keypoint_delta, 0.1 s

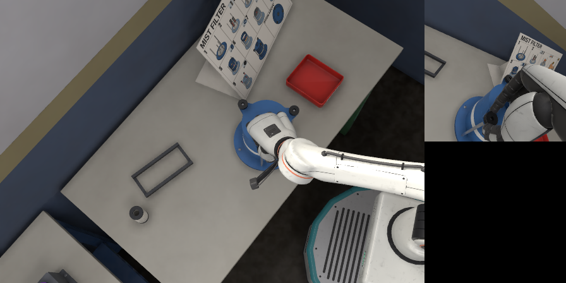R 29 1251 392, 0 100 2, -46 -2 89, 11, tips 22 43 176, 22 88 178, 9 63 90, -15 60 80, -31 59 72. Camera 2308, -9 95 31, 100 9 0

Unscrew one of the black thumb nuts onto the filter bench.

R502499499493499513499499490t500509498i501489497m500500500r500500500l501500500
